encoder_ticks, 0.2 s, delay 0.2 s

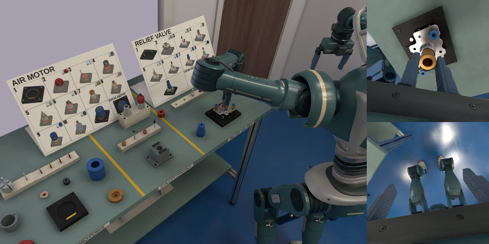R joints 98 20 -76 110 -76 103 -88, 352 -26 242, 0 0 -100, 0 -100 0, 110. L joints -27 104 13 122 -87 71 -53, 343 375 86, 0 0 -100, 100 1 0, 26. Torso joints 405. Base. Camera -625 709 920, 71 -12 -70, -11 -99 5
3167,2279,1184,3300,1178,3220,1050,110,1741,3233,2192,3441,1058,2853,1449,26,405,0,0,2048

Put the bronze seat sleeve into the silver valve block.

3167,2279,1184,3300,1178,3220,1050,110,1731,3235,2192,3440,1053,2842,1451,19,405,0,0,2048
